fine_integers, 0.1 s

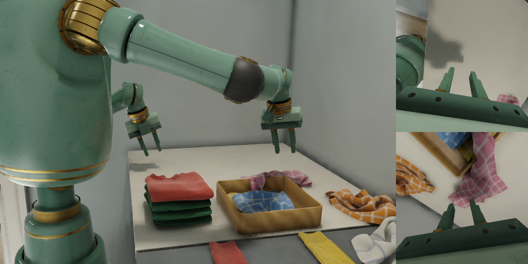R 580 -310 925, 25 -2 -97, -53 83 -16, 35. L 344 68 870, 33 -3 -94, 86 -39 32, 36. Base. Camera -233 -977 1222, 58 78 -24, 81 -59 1
57995,-30978,92549,-8401,27841,-1391,3547,34423,6816,87002,24210,15977,3883,3605,0,0,0

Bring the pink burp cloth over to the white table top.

58870,-31510,91895,-6271,28352,-1412,3547,34409,6811,87008,24210,15975,3881,3605,12,11,-1
